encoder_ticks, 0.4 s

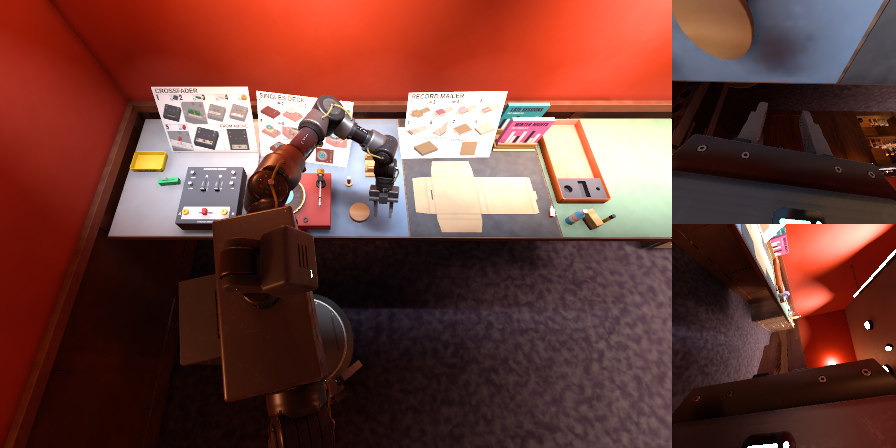R joints -22 43 -80 118 62 18 98, 222 -175 154, 91 41 -6, 6 2 100, 10. L joints 68 57 -97 90 -54 15 7, 460 342 119, -7 -47 -88, 92 -37 13, 46. Torso joints 933. Base. Camera 163 -166 1273, 8 40 -91, 98 -22 -1
1798,2543,1135,3393,2752,2255,3162,10,2823,2700,950,3073,1437,2214,2133,46,933,0,0,2048

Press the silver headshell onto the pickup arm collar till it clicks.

1799,2543,1136,3393,2752,2253,3164,10,2823,2700,949,3071,1437,2216,2132,46,933,29,0,2048
